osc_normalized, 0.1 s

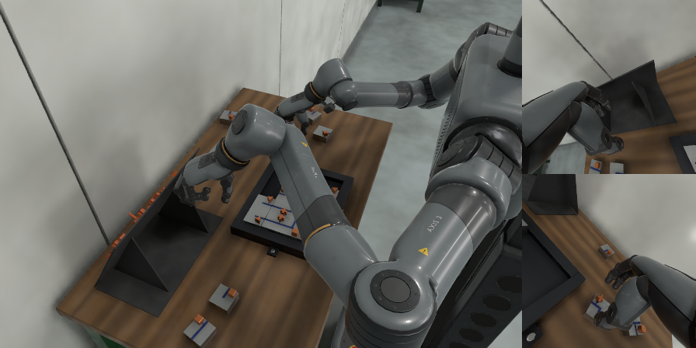R 512 -113 78, 2 1 -100, 96 27 3, 56, tips 17 11 124, 27 83 125, 6 83 125, -13 40 66. L 532 301 213, 0 0 -100, -94 -34 0, 52, tips 17 -13 124, 27 -81 125, 6 -81 125, -13 -40 67. Base. Camera 194 770 836, 30 -65 -70, -91 -41 -1

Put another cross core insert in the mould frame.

[0.003, -0.016, -0.034, -0.006, 0.005, -0.020, -0.18, 0.000, 0.000, 0.000, 0.000, 0.000, 0.000, 0.000, 0.000, 0.000, 0.000, 0.000, 0.000, 0.000, 0.000, 0.000, 0.000, 0.000, 0.000, -0.09, 0.000, 0.000, 0.000, 0.000, 0.000, 0.000, 0.000, 0.000, 0.000, 0.000, 0.000, 0.000, 0.000, 0.000, 0.000]
